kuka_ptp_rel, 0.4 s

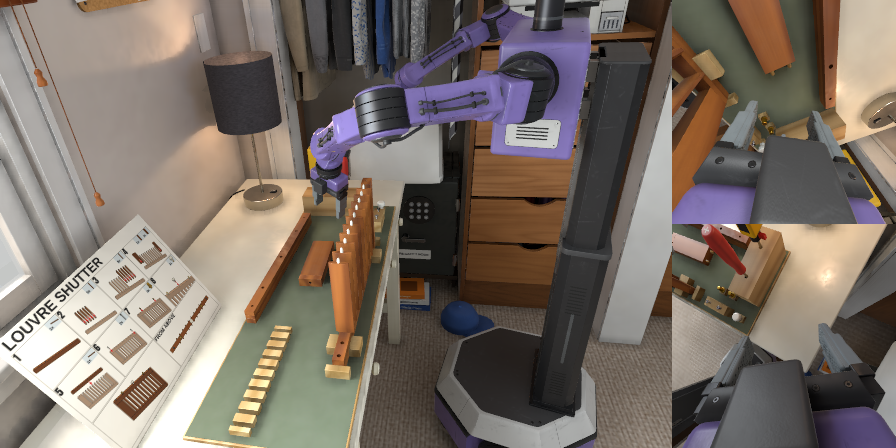R joints 107 64 52 108 -63 -37 -9, 532 -210 202, 32 50 -81, 76 -64 -10, 94. L joints 97 47 58 97 77 55 -73, 544 195 136, 18 -20 -96, 93 -27 23, 72. Torso joints 841. Base. Camera 5 1208 746, 40 -77 -50, -91 -41 -9

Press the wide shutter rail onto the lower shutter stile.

R: PTP_REL {A1 -0.04, A2 0.04, A3 0.03, A4 -0.04, A5 0.08, A6 -0.01, A7 -0.12}
L: PTP_REL {A1 -5.79, A2 3.57, A3 1.61, A4 -8.32, A5 10.05, A6 0.05, A7 -1.83}
